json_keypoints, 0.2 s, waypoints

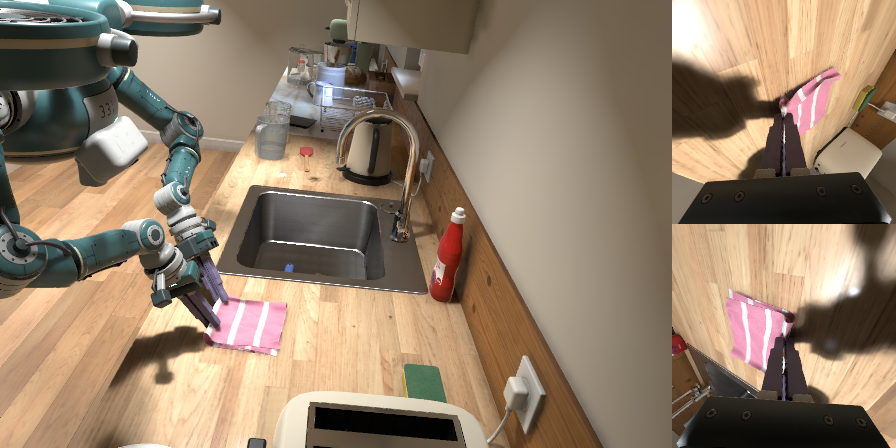R 355 -119 935, 48 17 -86, -87 0 -48, 3. L 355 -38 937, 53 -41 -74, 81 0 59, 3. Camera 535 -920 1576, 4 89 -45, 99 1 11
{"right": {"points": [297.7, -140.1, 1038.7, 364.9, -119.2, 940.9, 344.9, -119.2, 929.8]}, "left": {"points": [290.7, 10.9, 1025.7, 364.0, -38.0, 943.5, 345.6, -37.9, 930.2]}}

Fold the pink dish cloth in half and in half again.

{"right": {"points": [298.6, -139.9, 1040.7, 373.3, -118.9, 947.0, 338.4, -118.9, 927.7]}, "left": {"points": [291.5, 10.8, 1026.2, 363.5, -38.3, 943.1, 347.3, -38.2, 931.4]}}
